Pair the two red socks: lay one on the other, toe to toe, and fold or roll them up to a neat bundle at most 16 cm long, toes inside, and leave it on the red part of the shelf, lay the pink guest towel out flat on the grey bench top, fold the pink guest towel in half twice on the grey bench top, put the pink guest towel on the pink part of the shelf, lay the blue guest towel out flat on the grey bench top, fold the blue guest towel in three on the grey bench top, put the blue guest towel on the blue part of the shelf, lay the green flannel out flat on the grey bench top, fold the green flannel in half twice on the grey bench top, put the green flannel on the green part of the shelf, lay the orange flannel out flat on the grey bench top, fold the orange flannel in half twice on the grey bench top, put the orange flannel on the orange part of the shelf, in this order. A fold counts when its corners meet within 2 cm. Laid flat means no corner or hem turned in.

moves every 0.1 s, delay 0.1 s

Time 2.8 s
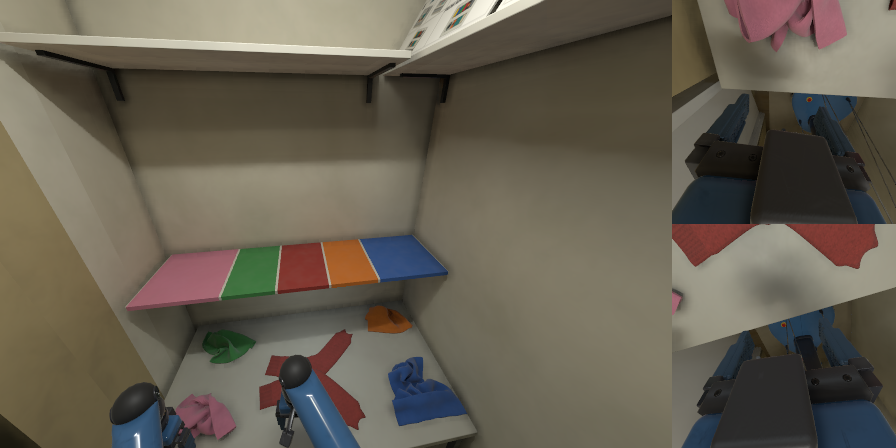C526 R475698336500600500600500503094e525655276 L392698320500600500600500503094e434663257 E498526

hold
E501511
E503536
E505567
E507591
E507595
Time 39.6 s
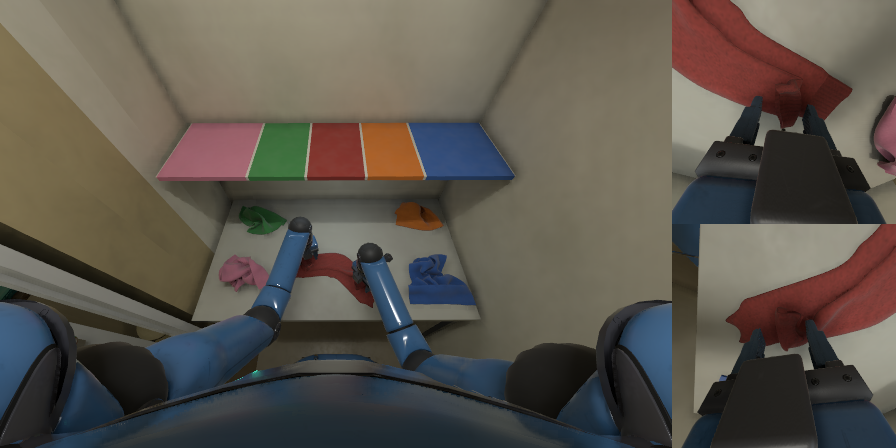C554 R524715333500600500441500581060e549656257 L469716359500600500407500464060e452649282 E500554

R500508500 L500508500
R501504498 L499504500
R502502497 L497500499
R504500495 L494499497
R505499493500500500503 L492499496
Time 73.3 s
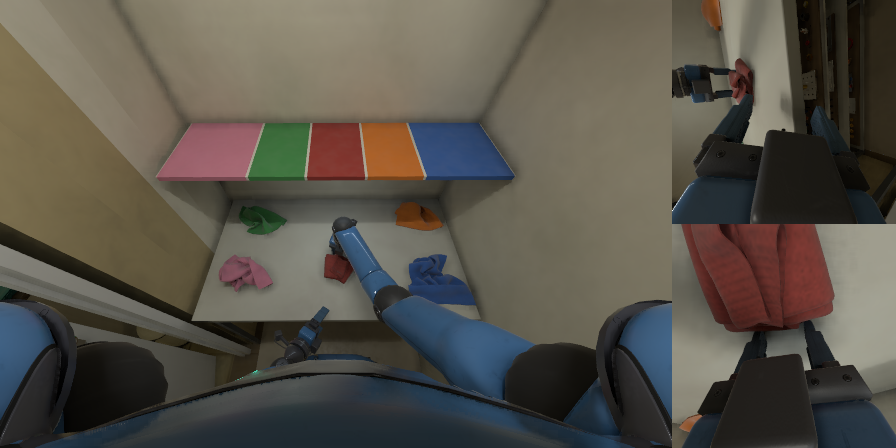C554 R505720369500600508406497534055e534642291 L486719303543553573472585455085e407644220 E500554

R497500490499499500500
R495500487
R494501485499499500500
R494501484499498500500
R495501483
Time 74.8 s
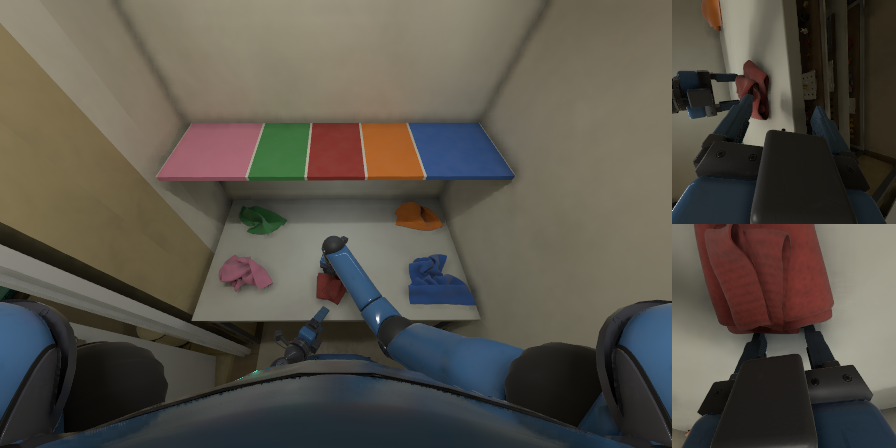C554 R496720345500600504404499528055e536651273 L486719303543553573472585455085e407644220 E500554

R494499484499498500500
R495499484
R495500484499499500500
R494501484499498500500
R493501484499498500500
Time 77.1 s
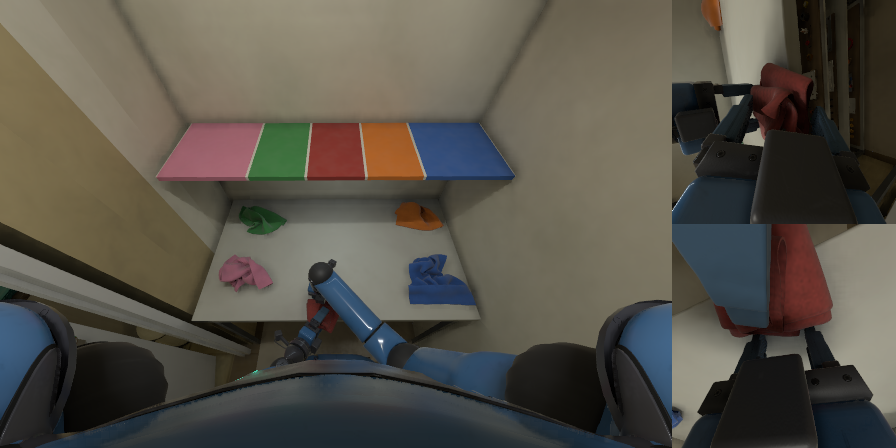C554 R487720320500600500402500520055e540654260 L486719303543553573472585455085e407644220 E500554

R501500495
R500500496 L500500500500500500482
L500500499502500499500
L500500497504500498464
L498501495504500497500
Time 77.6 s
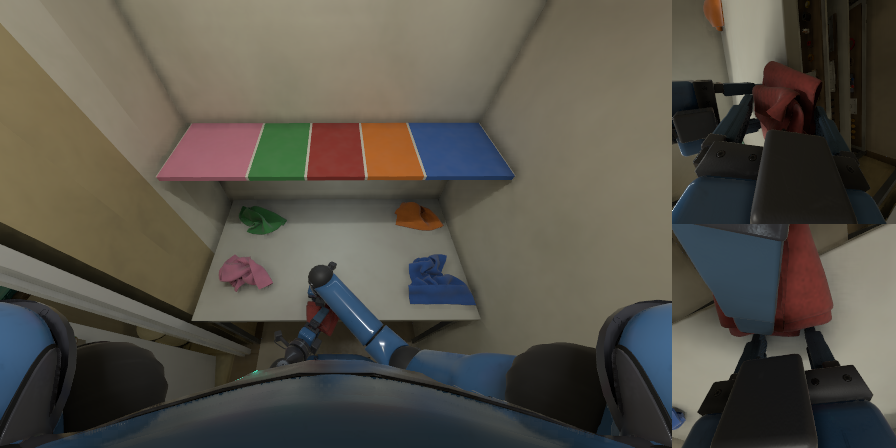C554 R487720318500600500402500520055e541655259 L486719302544550574473586457085e406644222 E500554

L498501494505500497460
R500499500 L499501495504500497461
R501497501 L499502496503500498463
R503494502 L498502497
R504491503 L499503498500500500490
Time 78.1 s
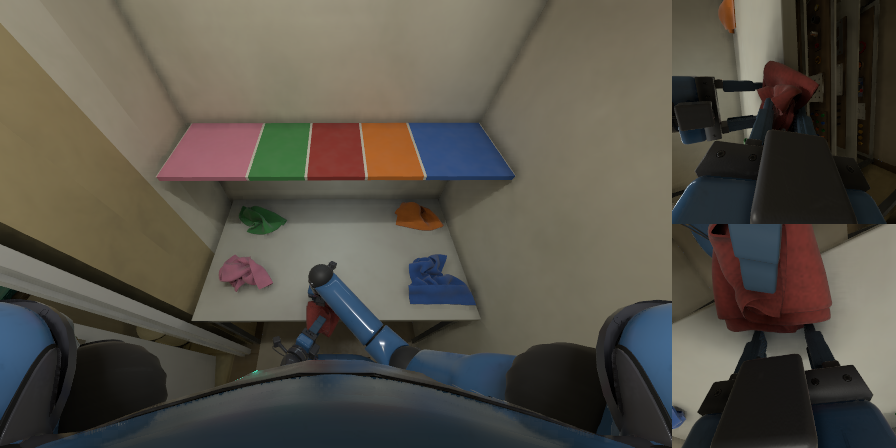C554 R488719319500600500402500520055e541655259 L485719300546543577477590463023e402644228 E500554

R505489504501500501500 L499504498500500500492
R506488506502501502500 L499503499499500500490
R507487507503502503500 L498504499499500501500
R509487508504502504500 L498504499
R511487509504502504500
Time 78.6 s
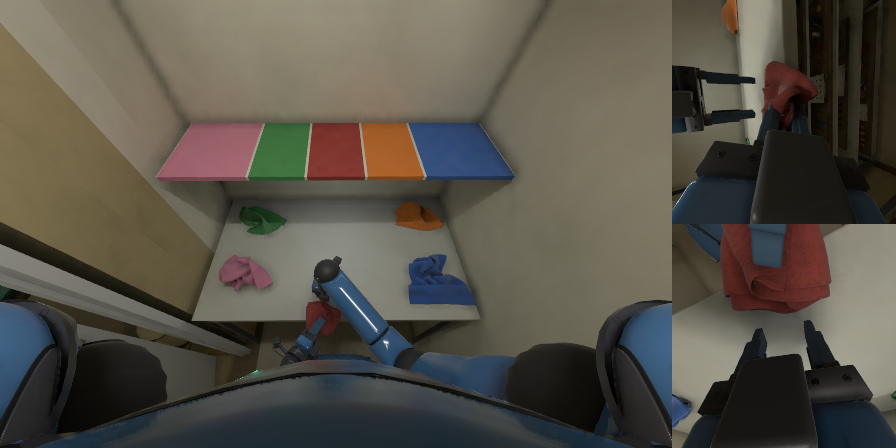C554 R491712322495600505403494522055e544655257 L485719300546542578478591464018e402644229 E500554

R512486511504502504500 L498504499498500501492
R513486512504502503500
R512487511504502503500
R509489509503502502500
R507492507502501501500
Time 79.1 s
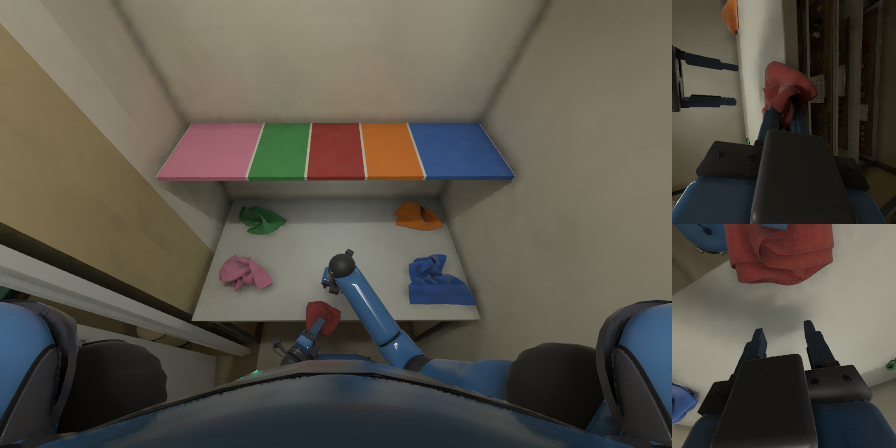C554 R498705328489599512404487525055e547656254 L485719300546542578478591464017e402644229 E500554

R504495504502501501500
hold
R500500500500500500500
hold
L498504499
R502499501500502501500 L498502499
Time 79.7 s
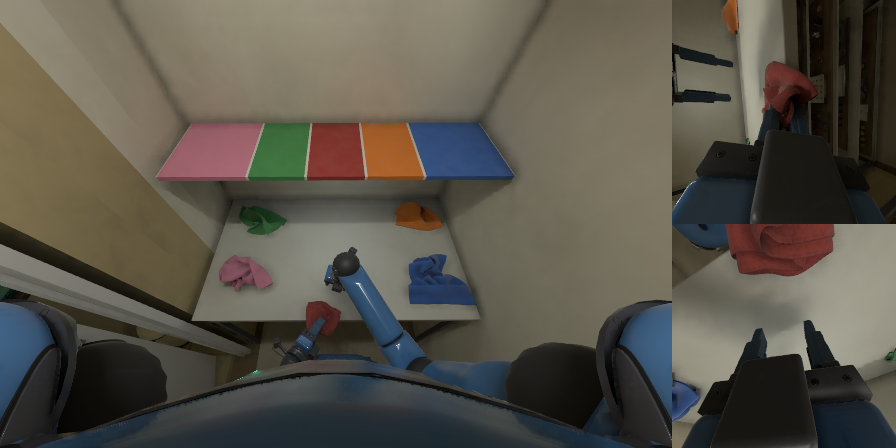C554 R499704328489598513404486526055e548656254 L485719300546542578478591464017e402644229 E500554

R505498502500504501500 L498500499497500502500
R509498502501506502500 L498498500496500503500
R512497502501507503500 L498494501496500503500
R515497502501508503500 L498491502496500502500
R516497503501509503500 L499488503496500502500
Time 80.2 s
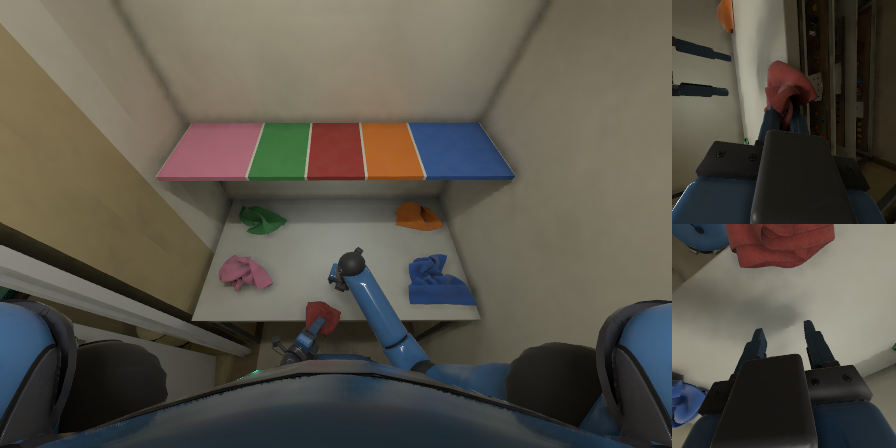C554 R503703329486598515408482535055e550656250 L485717300545547576475588460016e402642223 E500554

R517497503501510504500 L500486504497500502500
R517497503501510504500 L500485505497500502500
R517496503501511503500 L499485507496500502500
R518494503500513503500 L499484509496499503500
R520493503500514504500 L501483512495499503500
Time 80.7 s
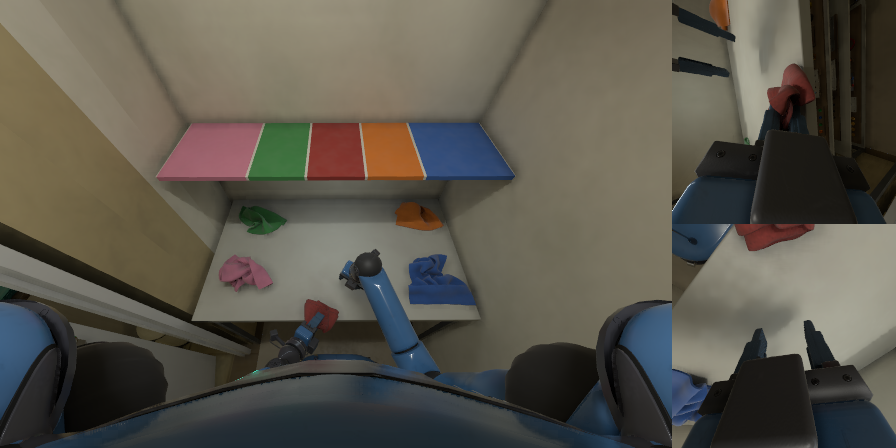C554 R513701331483596520418475552055e553656246 L484709303543555572472584453016e406640214 E500554

R521493503500515504500 L501482515495500503500
R521494502499515504500 L502481518495500503500
R522493502499515503500 L502480520495500503500
R523495503499515503500 L502478521495500503500
R522497504499514504500 L501476522495500503500
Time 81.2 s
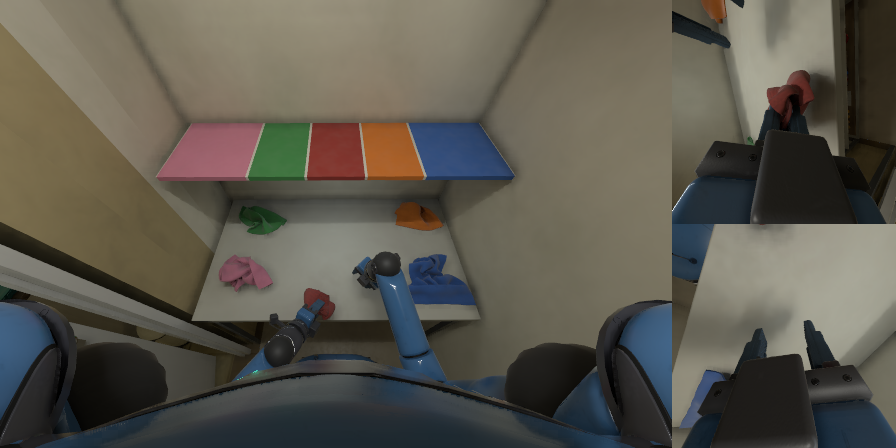C554 R524697332482595524438470573055e553656242 L485699312539563567468577445016e418644210 E500554

R523498503499514504500 L501472523496500503500
R525498503499514503500 L502469523
R526500504499514503500 L504465524500499500500
R526501504499514503500 L505462525500499500500
R524501503499514503500 L506460525499499501500
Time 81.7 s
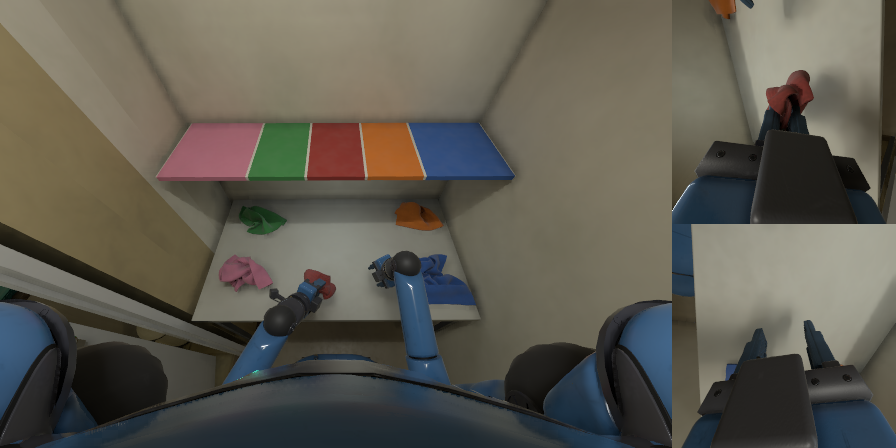C554 R538697334482595527462468587055e552656240 L487682325537567564467574442016e429650218 E500554

R521500503499514503500 L506460524
R514500503499513503500 L506460523
R508499502500511503500 L505459522500499500500
R504499500500506502500 L505458520502499499500
L505458518503499499500
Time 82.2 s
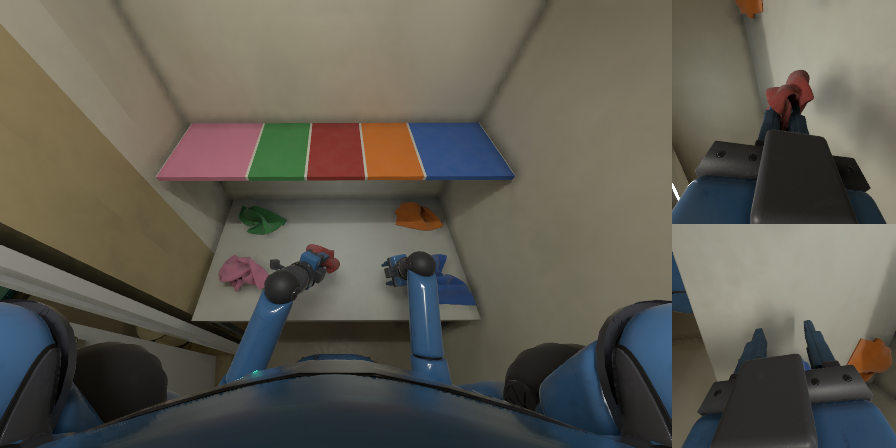C554 R546697335483594530485468593055e552656239 L490660337535568565467574441016e439655236 E500554

L506458517503499499500
L508458516503499498500
L509459516503499498500
L508460516503499498500
L506460516503499499500
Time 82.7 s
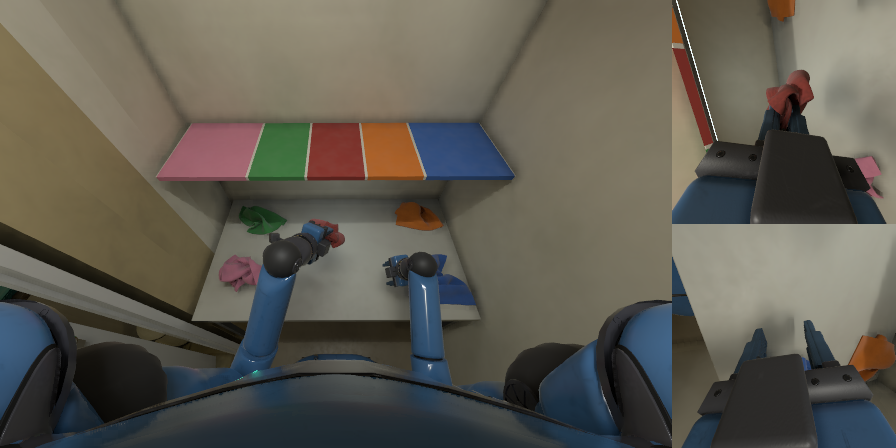C554 R546697335483594530486468594055e552656239 L494637346536562569471578445016e449656256 E500554

L505459516503499499500
R500500500500501500500 L505458516503499498500
L505457518503498498500
R500500500500500500500 L504455521503498499500
L504454522503499499500
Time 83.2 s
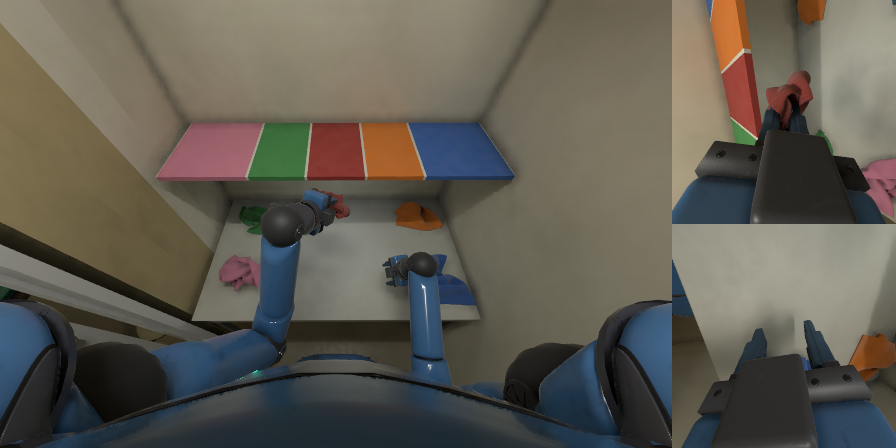C554 R546697335483594530486468594055e552656239 L497614356536558573474582448016e460649280 E500554

L504458523503499499500
L503464525503498499500
L502477528502498499500
L502489532500498499500
L502497540499498500500
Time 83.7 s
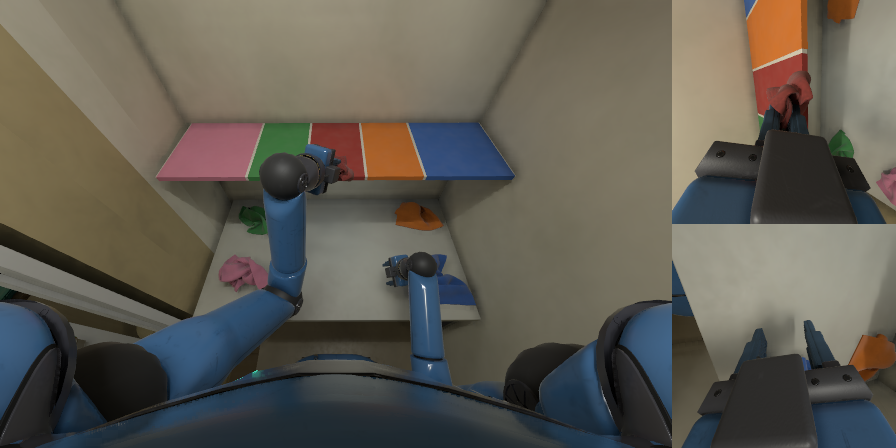C554 R546697335483594530486468594055e551656239 L498596370535554576477584451016e466637299 E500554

L502500547498498501500
L501502547497498501500
L501503543497499501500
L501507535498499501500
L501511528499499501500
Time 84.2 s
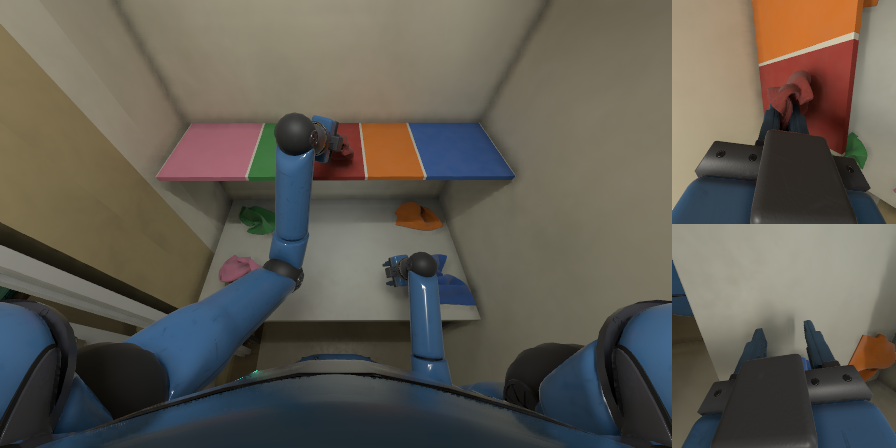C554 R546697335483594530486468594055e552656239 L499597394532559574477581446016e466628309 E500554

L501515521499500501500
L501517517
L500515512499500500500
L500511508
L500506504
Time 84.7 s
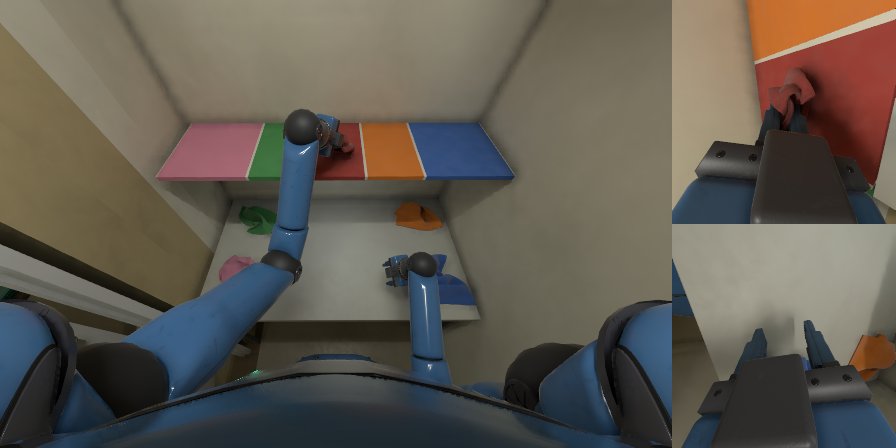C554 R546697335483594530486468594055e552656239 L500604404531561573476579444016e465628310 E500554

hold
hold
hold
hold
hold
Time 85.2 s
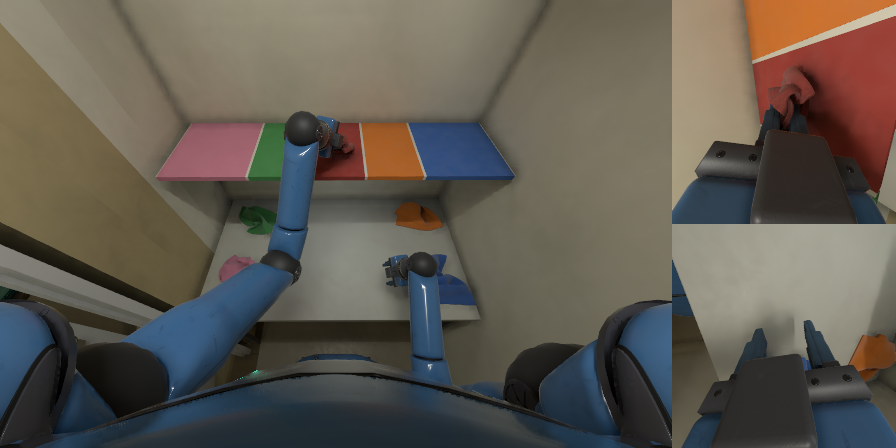C554 R546697335483594530486468594055e552656239 L500606405531561573476579444016e465628310 E500554

L500500497
L500500494
L499501492
L498502490
L499503489
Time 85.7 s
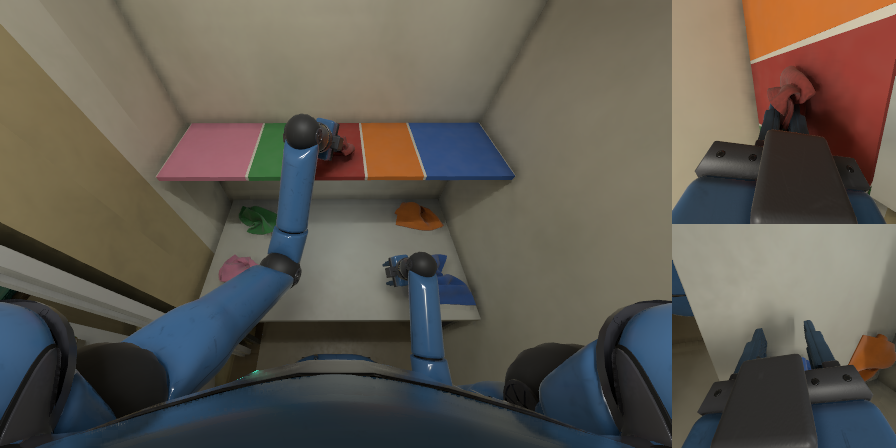C554 R546697335483594530486468594055e552656239 L499606402531561573476579444016e464630308 E500554

L499504489
L499505490
L498506490501500500500
L498506490502500499500
L499508490502500499500
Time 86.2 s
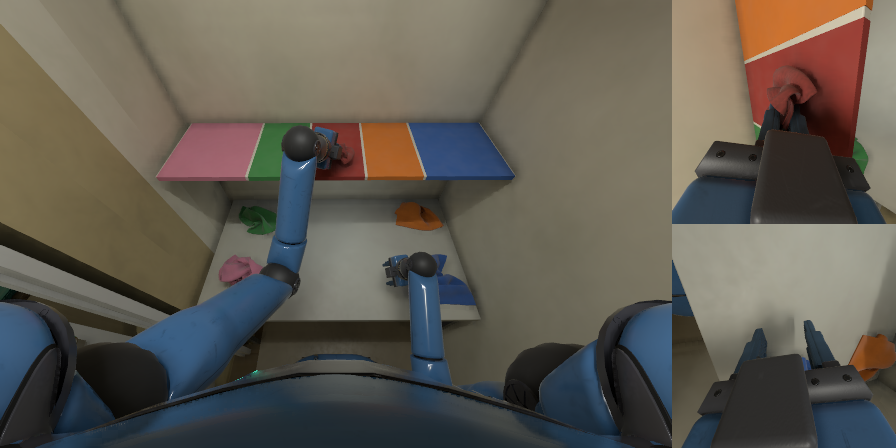C554 R546697335483594530486468594055e552656239 L499609396531560574476580445016e463635303 E500554

L499508491
L499508493501500499500
L499507495501500499500
L499506497
L500504498
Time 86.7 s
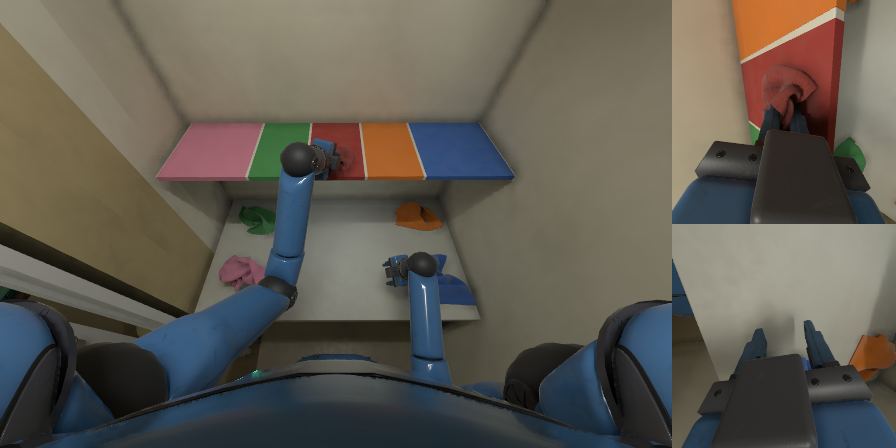C554 R546697335483594530486468594055e552656239 L498613393532557576478582447016e462639298 E500554

hold
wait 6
L500499502
L501496505
L501496509
L501497512
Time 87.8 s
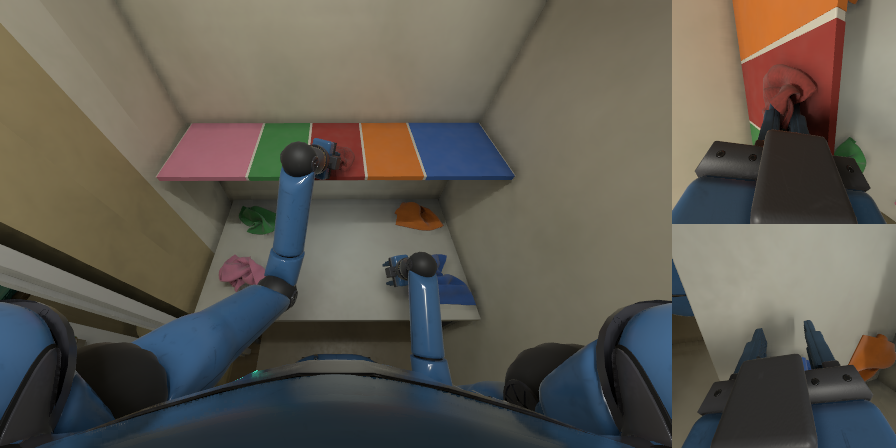C554 R546697335483594530486468594055e552656239 L498611394532558575477582447016e462637300 E500554

L502498515
L502499516
L501499518
L501500519
L501500520
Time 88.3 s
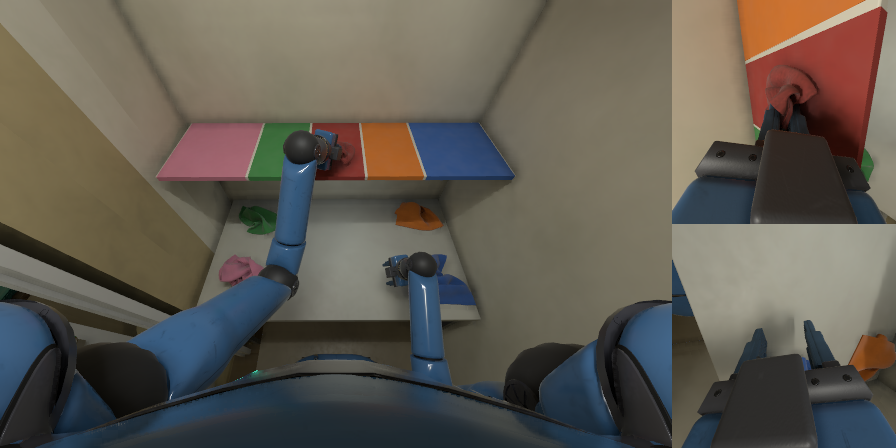C554 R546697335483594530486468594055e552656239 L499611403532558575477581447016e463633305 E500554

L501501519
L501500516
L501500512
L500500506
hold
